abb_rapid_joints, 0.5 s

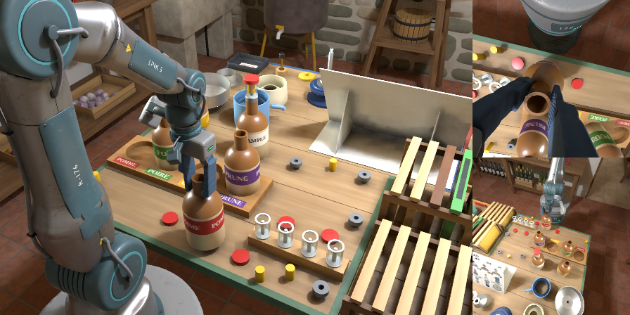R joints 22 -5 138 1 47 6, 315 -110 186, 0 1 -100, 48 88 1, 34. Torso joints 89. Base. Camera -410 -293 829, 79 9 -61, 8 -100 -4
MoveAbsJ [21.7,-5.0,138.1,0.7,47.2,6.5], vmax, fine, tool0;
g_MoveTo 34.4;
Set_torso [89.0];
Set_base [0.0,0.0,0.0];

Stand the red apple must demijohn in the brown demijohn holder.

MoveAbsJ [21.2,-7.6,135.7,0.1,52.1,7.3], vmax, fine, tool0;
g_MoveTo 25.1;
Set_base [0.0,-0.3,0.0];
